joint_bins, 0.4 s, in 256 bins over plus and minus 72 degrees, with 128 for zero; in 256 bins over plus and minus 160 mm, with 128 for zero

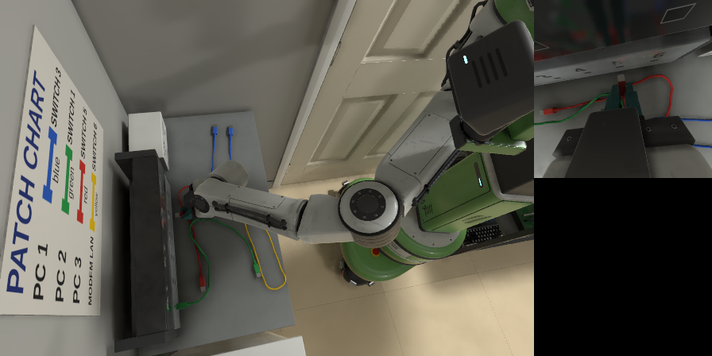R joints -58 78 115 75 -57 -40 -51, 911 192 56, 49 11 -86, 22 -97 0, 13. Torso joints 541. Base. Camera 779 457 919, -9 -41 -91, -99 -4 12

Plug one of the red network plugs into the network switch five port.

129 128 128 126 126 128 130 0 128 128 128 128
